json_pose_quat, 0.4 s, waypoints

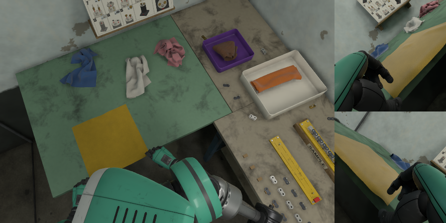R 273 -144 838, 50 29 -82, 71 41 58, 17, tips 15 24 124, 15 69 125, 6 44 74, -10 40 66, -22 39 59. L 279 140 842, 48 -29 -83, -72 41 -56, 17, tips 15 -25 125, 15 -69 125, 6 -44 74, -10 -40 66, -22 -39 59. Base. Camera -14 -92 2042, 35 -17 -92, -45 -89 0
{"right": {"position": [0.273, -0.144, 0.838], "rotation": [0.153, 0.478, 0.825, 0.261], "gripper": 0.017, "thumb": [0.015, 0.024, 0.124], "index": [0.015, 0.069, 0.125], "middle": [0.006, 0.044, 0.074], "ring": [-0.010, 0.040, 0.066], "little": [-0.022, 0.039, 0.059]}, "left": {"position": [0.279, 0.140, 0.842], "rotation": [0.144, -0.477, 0.828, -0.256], "gripper": 0.017, "thumb": [0.015, -0.025, 0.125], "index": [0.015, -0.069, 0.125], "middle": [0.006, -0.044, 0.074], "ring": [-0.010, -0.040, 0.066], "little": [-0.022, -0.039, 0.059]}, "base": [0.000, 0.000, 0.000]}

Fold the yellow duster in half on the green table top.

{"right": {"position": [0.275, -0.142, 0.830], "rotation": [0.193, 0.463, 0.799, 0.330], "thumb": [0.015, 0.025, 0.124], "middle": [0.006, 0.043, 0.074], "ring": [-0.010, 0.040, 0.065], "little": [-0.021, 0.039, 0.059]}, "left": {"position": [0.277, 0.140, 0.831], "rotation": [0.183, -0.466, 0.805, -0.318], "gripper": 0.016, "thumb": [0.016, -0.024, 0.124], "ring": [-0.010, -0.041, 0.066], "little": [-0.021, -0.039, 0.059]}}
